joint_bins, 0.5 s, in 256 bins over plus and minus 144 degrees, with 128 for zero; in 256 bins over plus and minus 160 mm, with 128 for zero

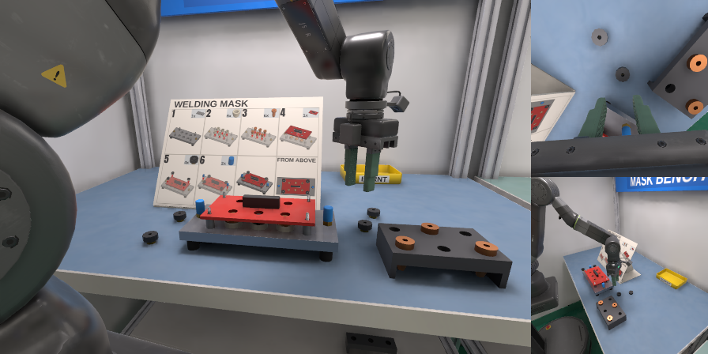R joints 20 42 82 0 56 23, 527 -241 106, 0 0 -100, -68 -73 0, 35. Torso joints 477. Base. Camera -9 -212 265, 92 28 -28, 28 -96 -2

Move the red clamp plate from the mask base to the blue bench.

118 119 141 128 124 161 81 128 128 128 128
